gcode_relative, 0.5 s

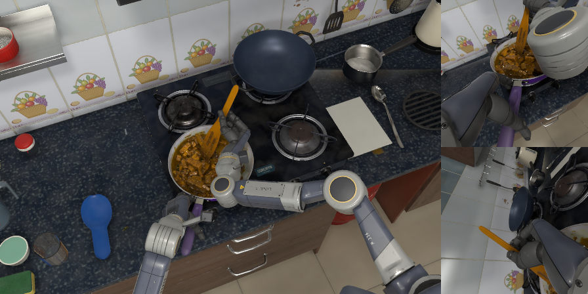R 758 -29 307, 97 13 20, 19 -92 -35, 0, tips 16 37 124, 20 52 126, 4 50 126, -11 46 118, -27 51 109. L 542 142 188, -4 -38 -93, -100 10 0, 96, tips 15 12 122, 23 -101 126, 6 -101 126, -9 -40 66, -21 -39 60. Base. Camera 42 237 1351, 50 -17 -85, -36 -93 -2

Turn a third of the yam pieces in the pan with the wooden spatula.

T1 G91 G1 X-5.6 Y14.8 Z25.6 A0.0 B0.0 C0.0 S0.5
T1 M100 (index) 0.5 0.7 0.9
T1 M100 (ring) 0.3 -3.2 -1.7
T2 G91 G1 X0.0 Y0.5 Z-0.1 A0.0 B0.0 C0.0 S95.8
